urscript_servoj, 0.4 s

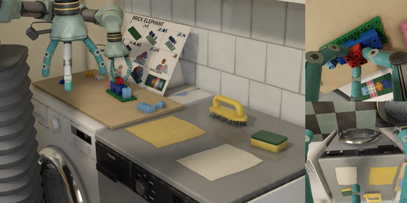R joints -22 126 26 111 -87 92 96, 400 -377 318, 0 0 -100, 0 100 0, 142, tips 0 -82 147, 71 41 147, -71 41 147. L joints 67 60 -73 100 -133 103 123, 481 359 84, 3 -5 -100, -45 89 -6, 28, tips 0 19 144, 20 -11 145, -21 -11 146. Torso joints 430. Base. Camera 554 -1562 664, 3 94 -34, 100 -4 -3
servoj([-0.3923, 2.1992, 0.4452, 1.9440, -1.5146, 1.6072, 1.6686]) # right
rq_move(0) # right
set_thumb([0.000, -0.082, 0.147]) # right
set_index([0.071, 0.041, 0.147]) # right
set_middle([-0.071, 0.041, 0.147]) # right
servoj([1.1723, 1.0514, -1.2749, 1.7466, -2.3179, 1.8027, 2.1414]) # left
rq_move(205) # left
set_thumb([0.000, 0.019, 0.144]) # left
set_index([0.020, -0.011, 0.145]) # left
set_middle([-0.021, -0.011, 0.146]) # left
set_torso([0.430])
set_base([0.000, 0.000, 0.0000])

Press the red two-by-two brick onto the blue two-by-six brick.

servoj([1.1760, 1.0535, -1.2769, 1.7427, -2.3144, 1.8041, 2.1263]) # left
rq_move(232) # left
set_thumb([0.000, 0.007, 0.139]) # left
set_index([-0.011, -0.002, 0.127]) # left
set_middle([0.010, -0.001, 0.128]) # left
set_base([0.000, 0.000, -0.0004])
